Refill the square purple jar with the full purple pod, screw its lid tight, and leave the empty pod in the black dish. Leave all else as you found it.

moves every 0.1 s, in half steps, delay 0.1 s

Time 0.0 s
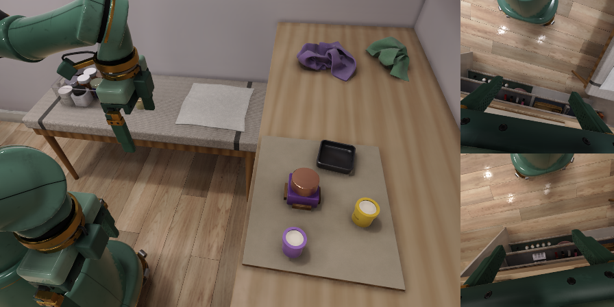C549 R444616294500600500514500599110e414521242 L451606360500600500514500599110e385567386

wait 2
R499500506503500500500
R499504516509498499500
R500506524513498498500e497504500
R499506533518498497500e500500500
R500506542524498495500e497506500
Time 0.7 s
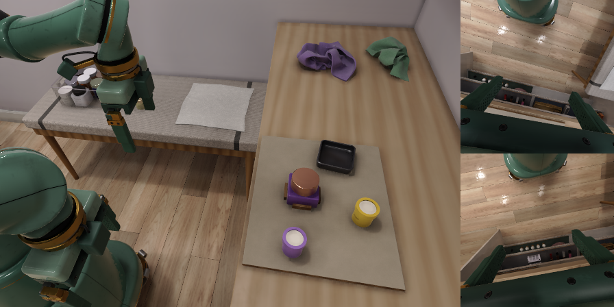C549 R444618299501600509512491599110e414522242 L451606360500600500514500599110e385567386

R502506550531498495500e493510497
R504502556535500494500e493512497
R504498564539502492500e492514496
R509492567542504487500e490516497
R516484570546508485500e489516498
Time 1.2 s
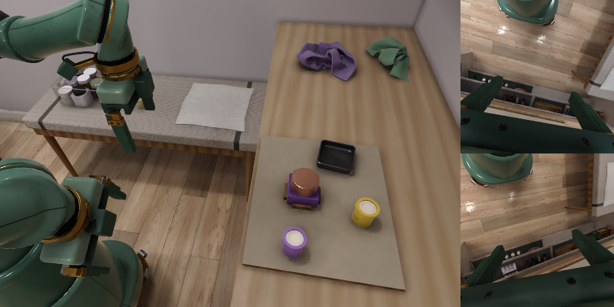C549 R446618314508591541511459590110e412525242 L451606360500600500514500599110e385567386

R518474570548512485500e489518498
R523464570553518484500e488520497
R526454567556524485500e485524496
R530442560560532487500e483526497
R532432548561540489500e480526497
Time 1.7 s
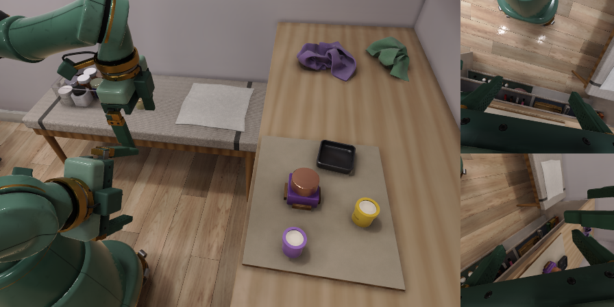C549 R453608333530559575517420557110e409530242 L451606360500600500514500599110e385567386

R534426534563546495500e477528499
R532422521567554504500e474532499
R529418509576560517500e470538499
R524422493581566528500e467542502
R519430474586570537500e462542502
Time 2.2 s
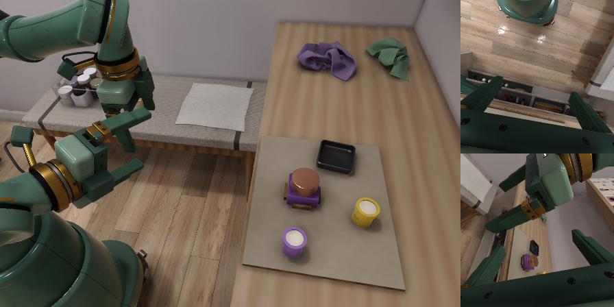C549 R461587337568515572538409483110e402539242 L451606360500600500514500599110e385567386

R512448455585570540500e461540503
R505468442580566539500e461538503
R497484434572564535500e462536505
R489498429562560532500e463534504
R481508432553556529500e466530504
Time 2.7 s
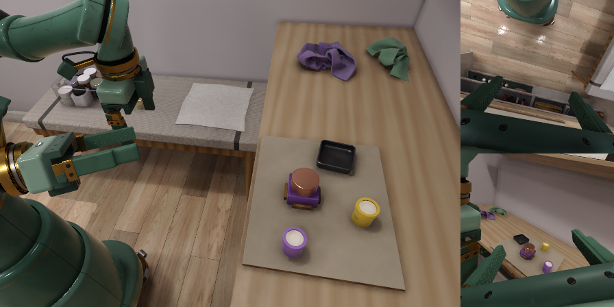C549 R462579322596509527528462412110e392548242 L451606360500600500514500599110e385567386

R475512437543550526500e469526505
R470514445536546523500e472522505
R471516452530540518500e475518506
R473514463522532514500e479514505
R476510470517524513500e482512503
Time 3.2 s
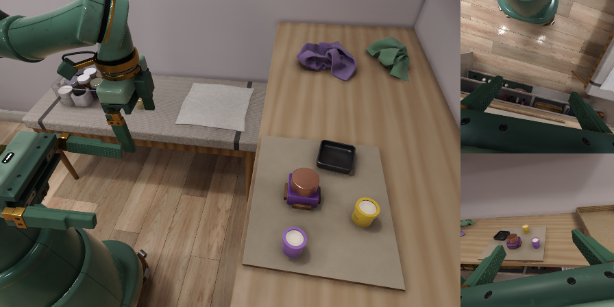C549 R455583308597525494496495400110e385553242 L451606360500600500514500599110e385567386

R480506480511518509500e487510502
R489504488506512505500e492506503
R495502496
hold
hold
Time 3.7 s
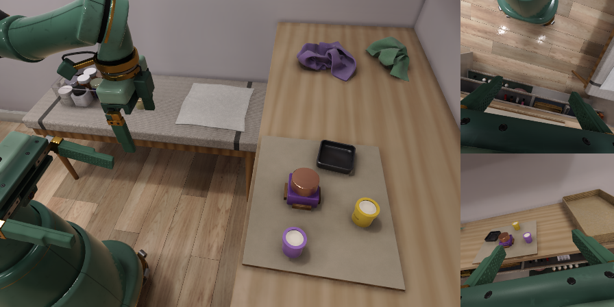C549 R452584305595530487487500401110e383554243 L451606360500600500514500599110e385567386

hold
B501500500
B504501500
B507502500
B511503500
B514504500
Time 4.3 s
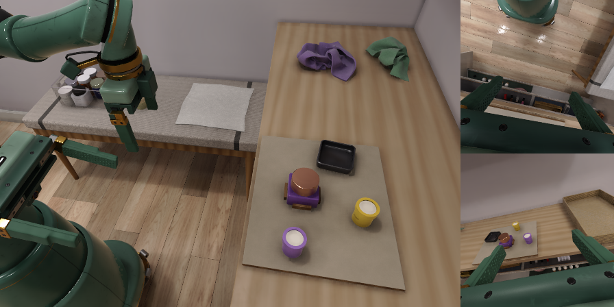C549 R455584305595530487487500401110e386554243 L454606361500600500514500599110e388567386

R502500499 B517504500
B520505500
B523506500
B526507501
B528507501
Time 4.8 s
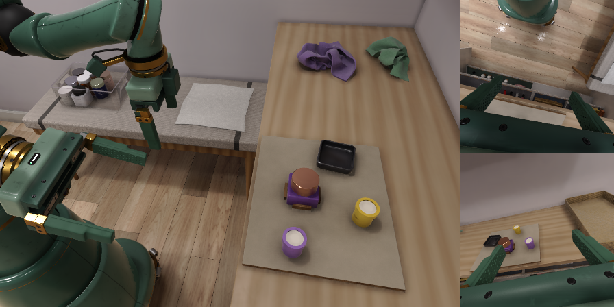C549 R467584306595530487487500401110e398554245 L465606362500600500513500599110e400567388

B530508500
B531508500
B532508500
B533509500
B533509500
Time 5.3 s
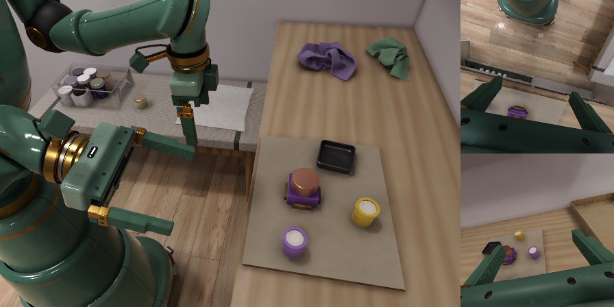C549 R484584309595530487487500401110e416554247 L483606364500600500513500599110e417567390

B533508501
B532508501
L497498500 B532508500
B530508500
B528508500
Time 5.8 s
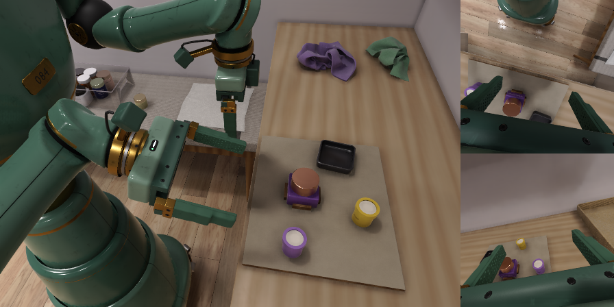C549 R502584311595530488487500401110e434554249 L501606367500600500513500599110e435567392

B527507500
B525506500
B522506500
B519505500
B516504501
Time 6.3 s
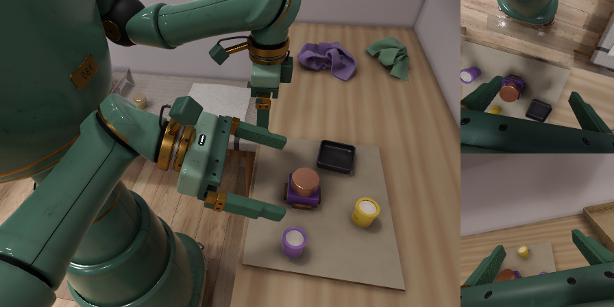C549 R516584313595530487487500401110e447554251 L514606368500600500513500599110e448567394

B513503501
B509502500
B505502500
hold
hold
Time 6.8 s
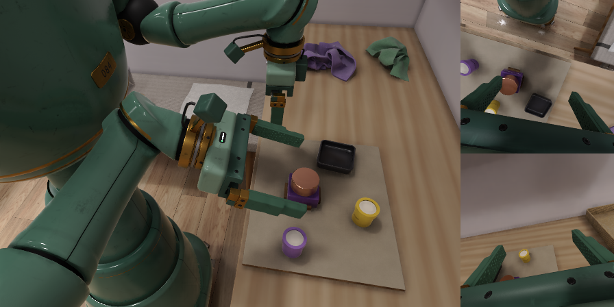C549 R520584313595530488487500401110e451554251 L519606369500600500513500599110e453567395

hold
hold
hold
hold
hold
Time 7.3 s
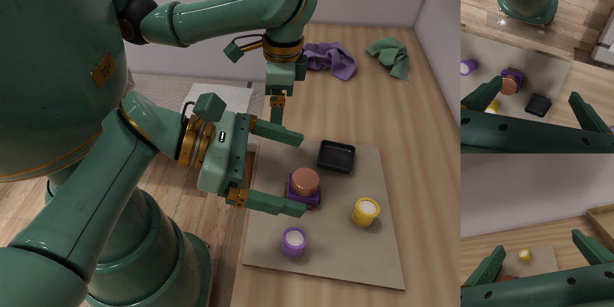C549 R520584313595530488487500401110e451554251 L518606369500600500513500599110e452567395

R497498502500496500500 L500500500500506500500
R493498505500494497500 L502500499500514500500
R492496506500492497500 L502500496500518500500
R491496509502488496500 L502502496500522500500
R489496513502486496500 L504502495500526500500
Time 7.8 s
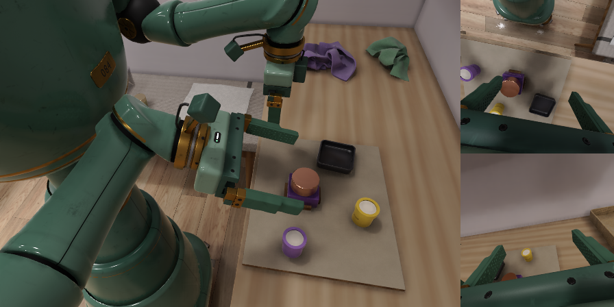C549 R518584315596528494494501400110e452553249 L519606369500600500526500597110e454567396

R488494511502484496500 L504502495500530500497
R487494512502482496500 L504504495500534500500
R485494513503480493500 L504504495500536500500
R487494512503482493500 L505502494499534498500
R485494513501482494500 L507502495499534498500
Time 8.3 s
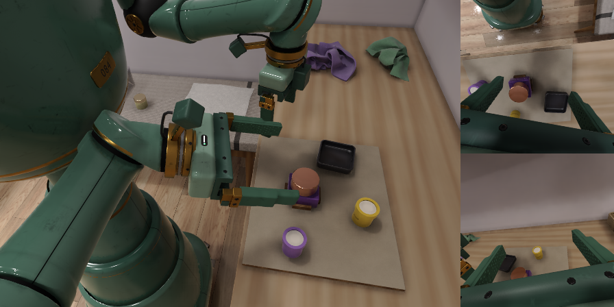C549 R515582318597523511510503401110e453549244 L520607367500600500555500584107e457566401

R485494513501480494500 L505504494500534500500
R485494513504480495500 L504504492500534500497
R485494513504480495500 L504502492500534500500
R483494514503480493500 L504502492500534500497
R483494514501482494500 L505502494500534500500
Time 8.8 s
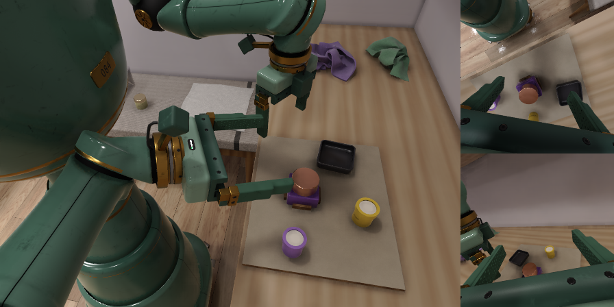C549 R510581322594518529529504404110e454545239 L522608365500600500579500561103e462564404

R484494512501482494500 L505502494500534500500
R484494512504480495500e513478488 L504502495500534500500
R485492513504480495500 L503502493498534501500
R485494513501480494500 L504502492498534501500
R482494513501480494500 L505502494500534500497
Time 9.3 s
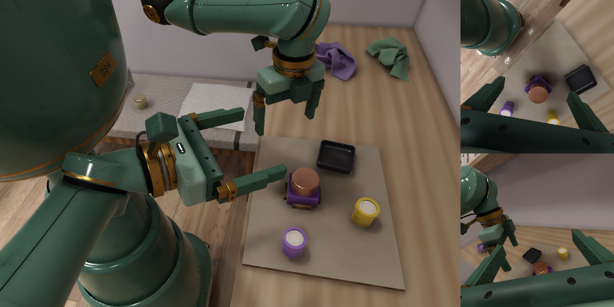C549 R506579325588512546545504411110e457540236 L523609363500600500595500532103e466562407

R484492512503480493500 L505502494500534500500
R482492513504480495500 L504502492500534500500
R483494514504482495500 L504502492500534500500
R482494513503482493500 L505504494499534498500
R482494513501480494500 L504504495499534498500
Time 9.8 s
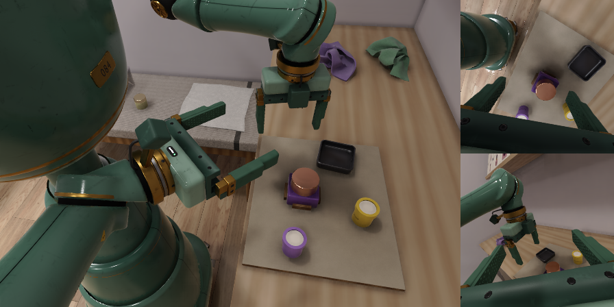C549 R501578329579506561561503421110e458536234 L524610361500600500600500500100e469561408

R482494513501480494500 L504504495500534500497
R484494512503482493500 L505504494500534500500
R484496512502484496500 L507502493500534500500
R485496510502486496500 L505502494500534500500
R489494508502486496500 L504502492500534500500
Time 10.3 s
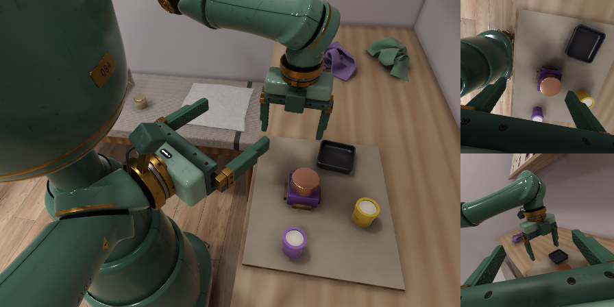C549 R497577332568502573573501432110e461533233 L526611360500600500595500468097e473558409

R490496507500488497500 L504502492500534500500
R493498505500492497500 L504502492500534500497
L505502494500534500500
L507502495500534500500
L504504495498534501500
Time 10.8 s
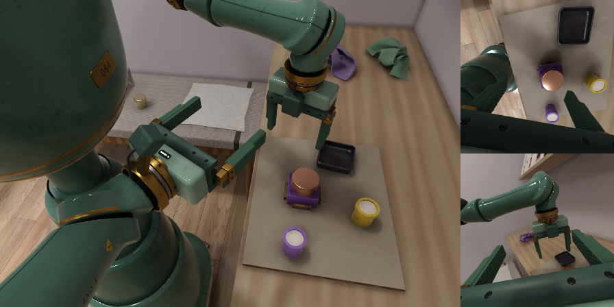C549 R496576333564500577577500436110e462532233 L528612358500600501579500438094e476556408

L504502495498534501500
L504502492499534498500
L504502492499534498497
L505502494500534500500
L505504494500534500500
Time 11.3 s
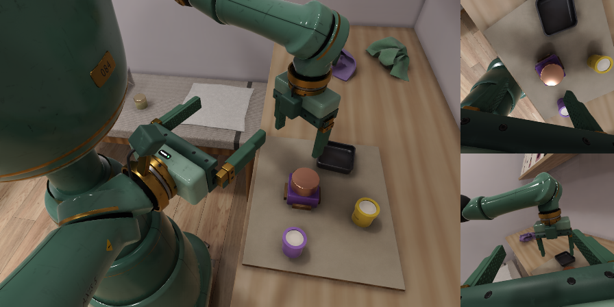C549 R496576333564500577577500436110e462532233 L529613356500600500555500416091e479555408

L504504495500534500500
L504504495500534500500
L505504494500534500500
L503504493500534500497
L503502493499534498500
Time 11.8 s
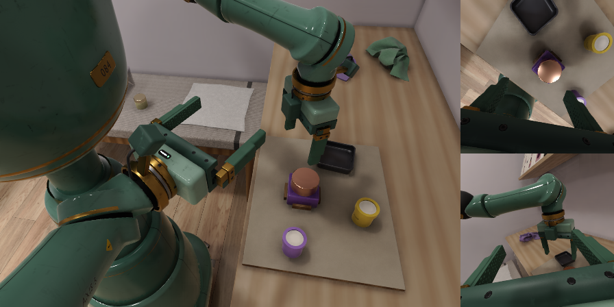C549 R496576333564500577577500436110e462532233 L530614354499600500525500403088e481553407

L505502494499534498500
L505502494500534500500
L504502492500534500500
L504502492500534500500
L505502494500534500497
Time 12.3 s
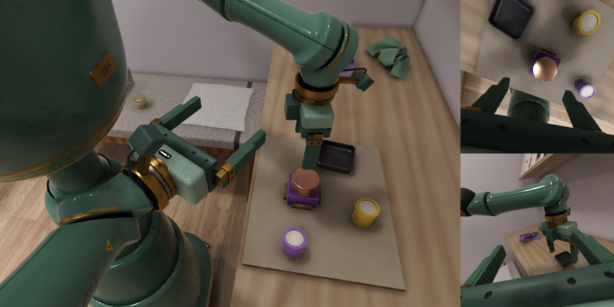C549 R496576333564500577577500436110e462532233 L532615352500600500492500400088e484551406

L504502495500534500500
L504502495500534500500
L505502494500534500500
L505502494500534500500
L505504494500532500500
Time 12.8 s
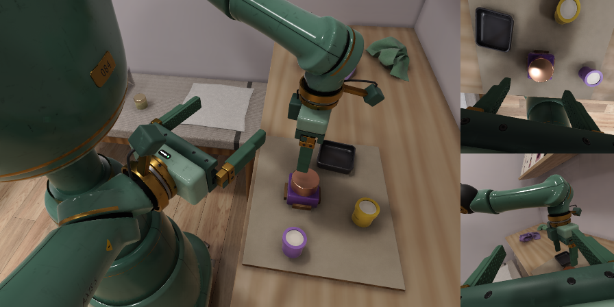C549 R496576333564500577577500436110e462532233 L533616350500600501460500408085e486549404

L503504493500532500497
L504502495500528500500
L504500495499524498500
L502500496499518498500
L500502497500514500500
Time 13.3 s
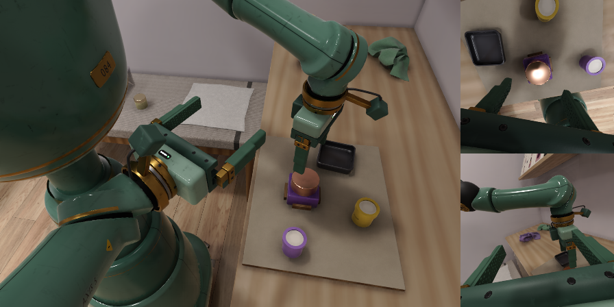C549 R496576333564500577577500436110e462532233 L534617349500600500439501421082e487548403

hold
hold
hold
R497500500 L501498502
R497502500
R498506501e489514495 L500498500e500510503
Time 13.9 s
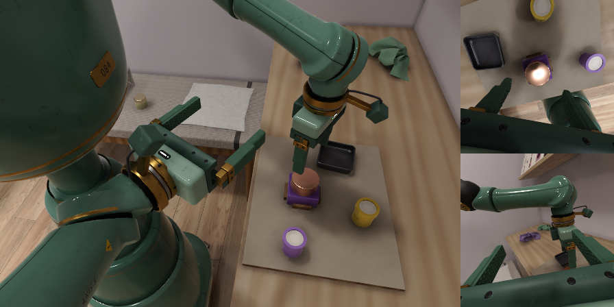C549 R495576333564500577577500436110e461532233 L534617349500600500436500423082e487548402

R498512501e481524491 Le499516506
R498514501e481528491 Le503518508
R498516501e485528493 Le503516508
R500522500e485530493 L498498501e503520508
R500524500e484534494 Le506522508
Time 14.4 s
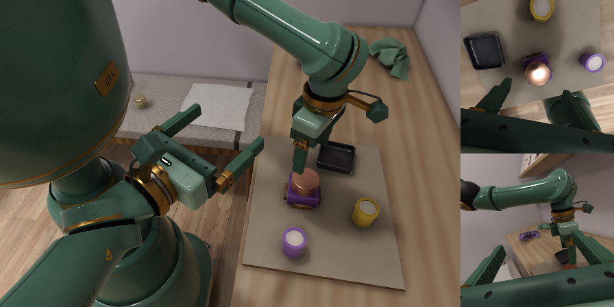C549 R495581333564500577577500436110e457540231 L534617349500600500436500423082e488553404

R500528500e485538493 Le509526509
R497530500e485542493 Le509528509
R499534498e485544493 Le510530507
R500536500e487546495 Le510530507
R500538500e488548497 Le513532508
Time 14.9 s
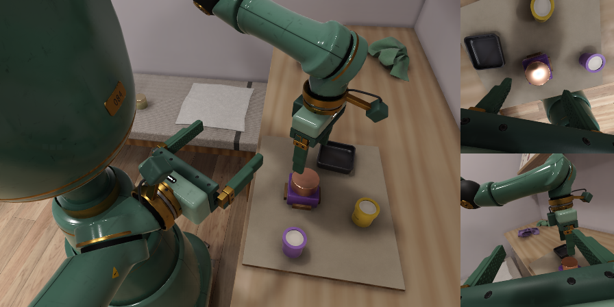C549 R495590333564500577577500436110e453551230 L534617349500600500436501423082e490561407

R498538501e489548495 L500498500e513532508
R500542500e489550495 Le515532507
R500544500e488550497 Le516530506
R500544500e489550498 Le516530506
R498544501e489550498 Le517528507
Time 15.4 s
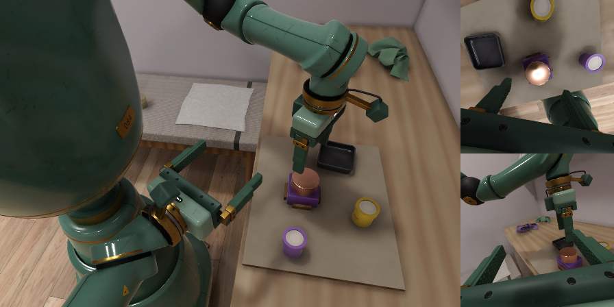C549 R495602333564500577577500436110e450565229 L534616349501600500436501423082e494569409

R497544500e490550497 Le519526506
R499544498e490550497 Le522526507
R500544500e490550497 Le522524507
R500542500e492548499 Le523522508
R498538501e493546497 Le525520507
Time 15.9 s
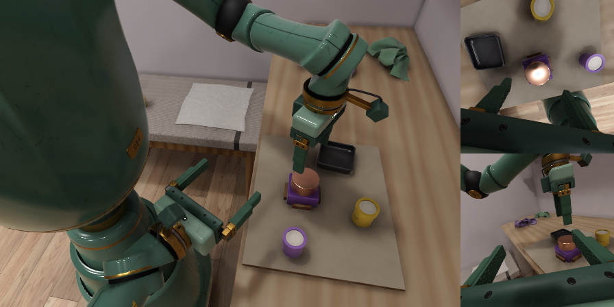C549 R495614333564500577577500436110e448579229 L534616349501600500436501423082e499576411

R498538501e493548497 Le525518507
R500538500e492548496 Le527516507
R500536500e492546496 L500500500e527514507
R500536500e492546496 Le527514507
R500532500e494544495 Le527512507
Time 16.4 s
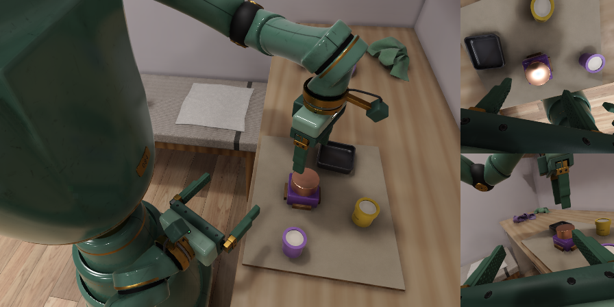C549 R495625333564500577577500436110e446592228 L534617349501600500436501423082e507581413

R498530501e494542495 Le527510507
R498526501e493536497 L500500500e522506507
R500522500e492528499 Le516504506
R497518500e492524499 L497500500e512504503
R497516500e492520499 Le510504503
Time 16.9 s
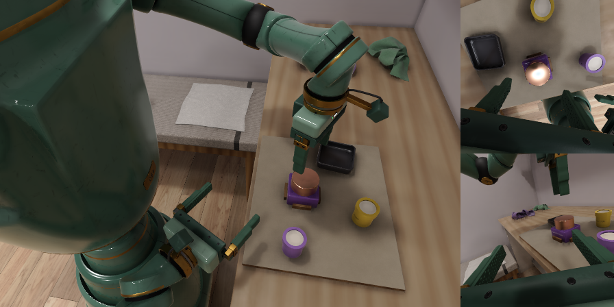C549 R495631333564500577577500436110e444601227 L534617349500600500436501423082e512583415

R500512500e493518500 L500502500
R500508500e491514501
R500504500e491508501 L498502501
Re494504502
hold
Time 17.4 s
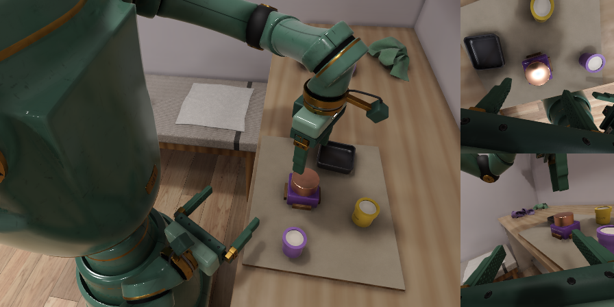C549 R495633333564500577577500436110e442604227 L534617349500600500436500423082e513583415

hold
hold
L500506500498508501500
L498512501498516501500
L498520501500524500500e493514500
L500524500500530500500e494512499
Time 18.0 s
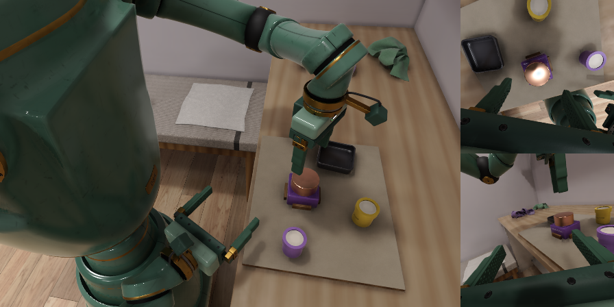C549 R495633333564500577577500436110e442604227 L534619349500600500430500428082e512585415

L500528497500534500500e489520495
L500530497500534500497
L502528499500534500500
L502528499499534498500
L500528500499534498500
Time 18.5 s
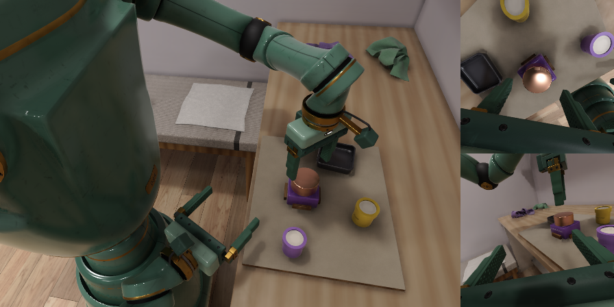C549 R495633333564500577577500436110e442604227 L535627348499600500411499454079e509592413

R498500501 L497528500500534500500
L499528498500534500500
L499528498500534500500e476532487
L498528501500532500500
L498526501499532498500
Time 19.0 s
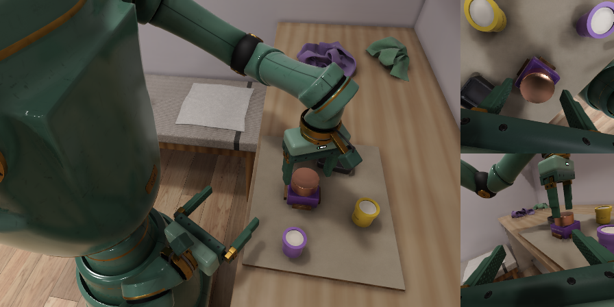C549 R495633333564500577577500436110e442604227 L534634348499600500401499485079e503600410

L500520500499526498500
L500514500502518499500
L500506500502510499500
hold
hold
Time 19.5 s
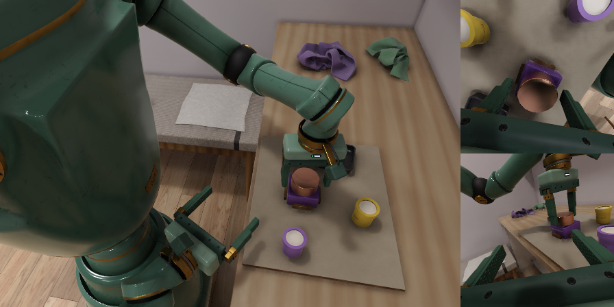C549 R495633333564500577577500436110e442604227 L535639348500600500400500503079e501603409

L500500503500500500487
L499502506499500498460
L499502506499498498460
L500500503500500500490
L500502503500500500490
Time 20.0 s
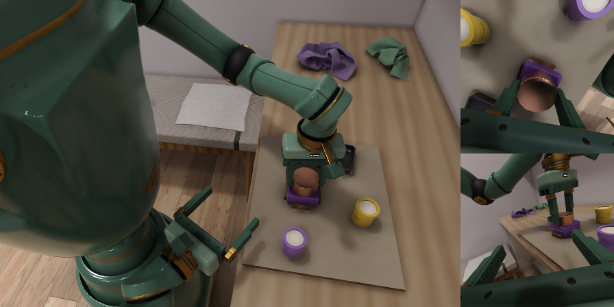C549 R495633333564500577577500436110e442604227 L534639349500600500400500503056e500603410

L500500503500500500490
hold
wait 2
L498500501500490500500
L498500501500480500500
L498500501500470500500
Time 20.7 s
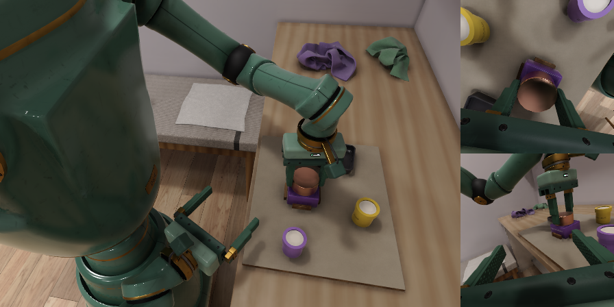C549 R495634333564500577577500436110e442604227 L534639349500600500400500499056e501603410

L500500503500464500500
L500500503500462500500e500500500
L498500501500460500500
L498500501502460499500
L498500501500462500500
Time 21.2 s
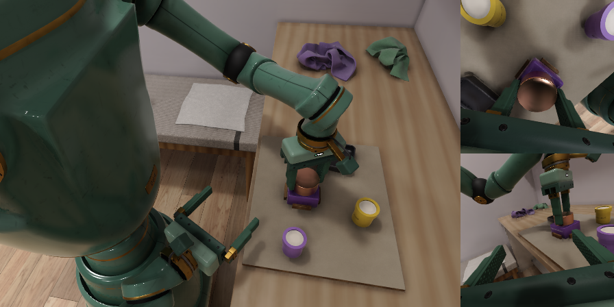C549 R495634333564500577577500436110e442604227 L534639349500600499406500467056e501602411

L500500503500462500500
L500500503500460500500
L500500503500460500500
L498500501501462502500
L498502501501462502500e502500499
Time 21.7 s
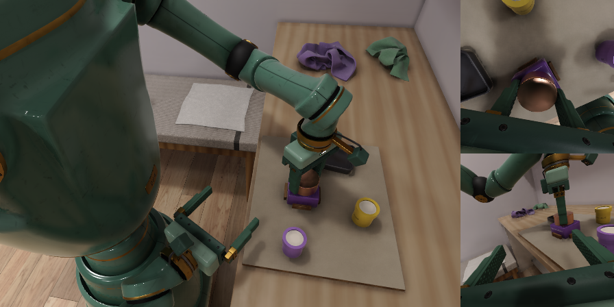C549 R495634333564500577577500436110e442604227 L534639349500600499424500435056e502600412

L498500501500462500500
L498500501500462500500
L498500501500462500500
L498500501500464500500
L498500501501464502500
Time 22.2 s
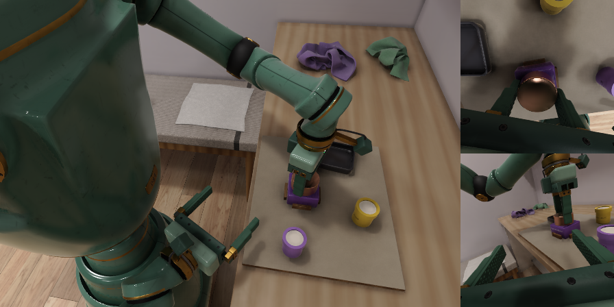C549 R495633333564500577577500436110e442604227 L534638349500600500451500413056e503600413

L498500501500470500500
L498500501500478500500
L498500501500486500500
hold
hold
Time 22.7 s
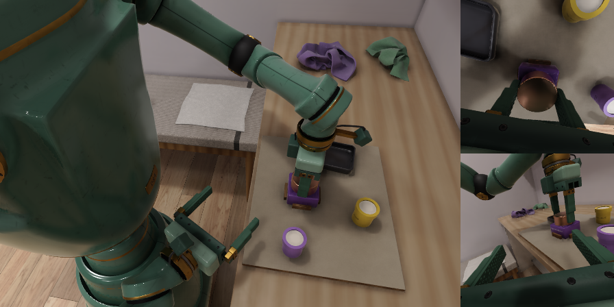C549 R495634333564500577577500436110e442604227 L534638349500600500471500404056e504599413

L498500501500484500500e497504500
L500500503500468500500
L500500503500464500500
L500500503500462500500
L500500503500460500500
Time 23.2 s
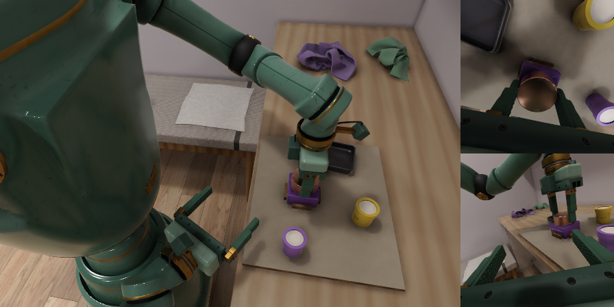C549 R495633333564500577577500436110e441604227 L534638349500600500493500400056e504598413

L500500503500462500500
L500500503501462502500
L500500503501462502500
L500500503500462500500e498500501
L500500503500462500500
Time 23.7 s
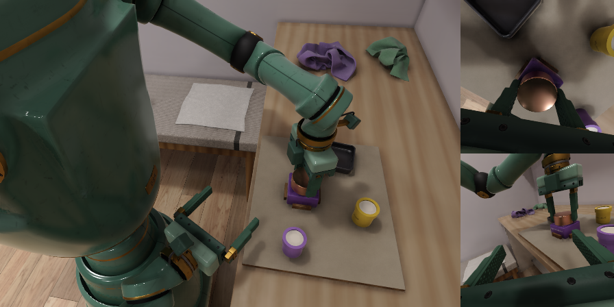C549 R495633333564500577577500436110e442604227 L534638349500600499529499404056e505597414

L500500503500460500500
L500500503500460500500
L500500503500462500500
L500500503500462500500
L501500502501462502500
